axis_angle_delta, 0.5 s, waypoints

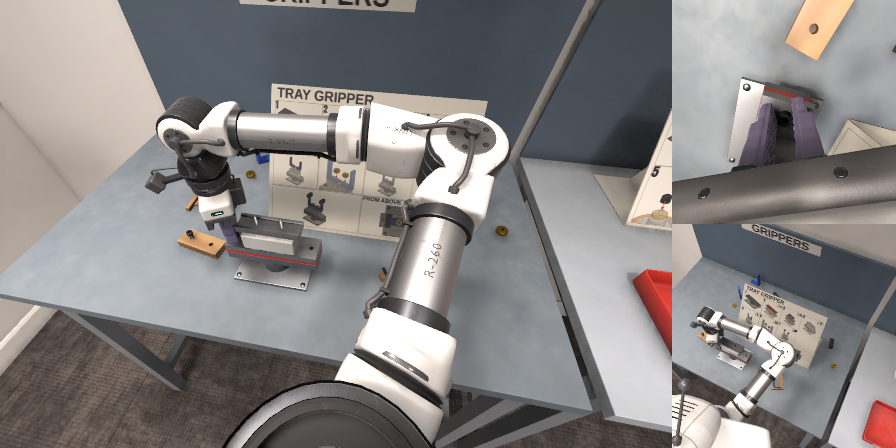R 647 170 83, 0 -1 -100, 97 26 0, 17. Base. Camera 249 -5 527, 67 -5 -74, -7 -100 0

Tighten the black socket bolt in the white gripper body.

position: 0.0 0.0 0.0; rotation: -0.01 0.01 -1.00 7.4; gripper: 0.0
base: 0.0 0.0 0.0
